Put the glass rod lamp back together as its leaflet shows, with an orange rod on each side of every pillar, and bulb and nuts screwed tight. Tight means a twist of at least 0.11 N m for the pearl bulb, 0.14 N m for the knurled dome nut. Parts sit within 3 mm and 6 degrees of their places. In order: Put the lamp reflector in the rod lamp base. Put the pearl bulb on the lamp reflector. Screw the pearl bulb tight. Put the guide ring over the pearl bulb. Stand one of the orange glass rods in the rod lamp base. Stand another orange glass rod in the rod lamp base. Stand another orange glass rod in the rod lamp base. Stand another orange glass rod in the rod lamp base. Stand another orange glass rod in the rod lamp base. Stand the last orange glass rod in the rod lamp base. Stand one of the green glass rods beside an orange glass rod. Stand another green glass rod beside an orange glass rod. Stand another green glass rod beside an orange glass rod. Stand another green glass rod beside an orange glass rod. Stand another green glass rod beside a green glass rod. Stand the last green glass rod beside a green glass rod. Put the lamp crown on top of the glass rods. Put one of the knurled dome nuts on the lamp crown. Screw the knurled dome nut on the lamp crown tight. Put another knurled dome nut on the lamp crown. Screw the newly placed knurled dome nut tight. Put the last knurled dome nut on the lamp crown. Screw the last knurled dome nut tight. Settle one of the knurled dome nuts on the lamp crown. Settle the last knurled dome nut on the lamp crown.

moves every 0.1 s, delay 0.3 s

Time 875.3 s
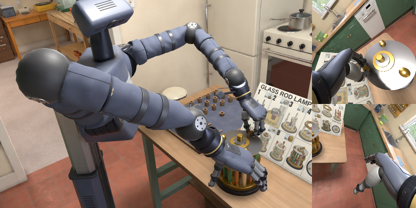C530 R534640384500600500600500496096t515488623i521606624m504606625r487607622l472604602e445549365 L574674479500600500442500581013t515470624i524441625m506441626r490457556l478458551e530597567

Lt500502500i500498500m500498500
Lt500503500i500497500m500497500
Lt500503500i500496500m500496500
Lt500505499i500493500m500492499r500502504l501502503
Lt500503500m500493500r500501503l500501502
Lt500501500i500495500r500502507l501502506
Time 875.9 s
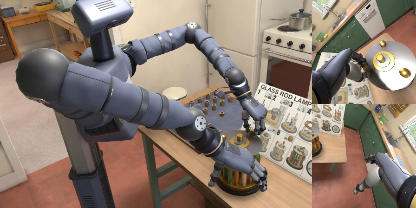C530 R534640384500600500600500496096t515488623i521606624m504606625r487607622l472604602e445549365 L575674479500600500442500581020t515473625i524439625m506439626r490457556l478458551e530597567

Lt500499500m500498500r500501504l500501503
hold
Lr500500502l500500502
Lr500500502
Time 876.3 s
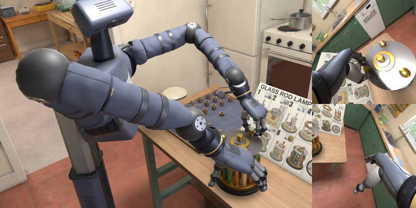C530 R534640384500600500600500496096t515488623i521606624m504606625r487607622l472604602e445549365 L575674479500600500442500581030t515477624i524432625m506432626r490459561l478460555e530597567

hold
Lr500500502l500500502
hold
L500500500500498500500
L500501501500495500500r500501501
L500501501500491500500
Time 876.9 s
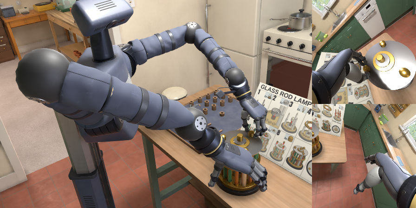C530 R534640384500600500600500496096t515488623i521606624m504606625r487607622l472604602e445549365 L575674479500600500442500581030t515476624i524431625m506431625r490459565l478460559e530597567

L500500500500488500500
L500500500500486500500
L500500500500483500500
L500500500500482500500
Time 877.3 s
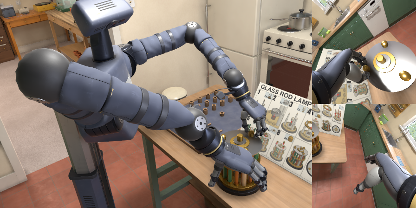C530 R534640384500600500600500496096t515488623i521606624m504606625r487607622l472604602e445549365 L575674480500600500432500573030t515476624i524431625m506431625r490460566l478460559e530596567

L500500500500481500500
L500500500500481500500
L500500499500481499500
L500500499500481499500
